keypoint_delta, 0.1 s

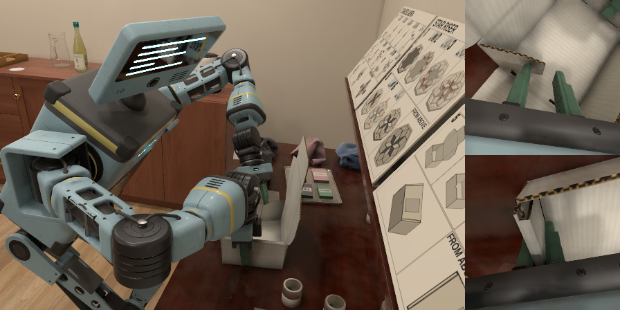R 56 644 743, 10 99 -1, 11 0 99, 9. L 105 610 934, 21 77 -60, -94 0 -34, 31. Base. Camera 669, 2 43 90, 100 -4 0

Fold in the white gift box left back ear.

R500501500501500509499500492 L496498481514502504511501512 B500500500
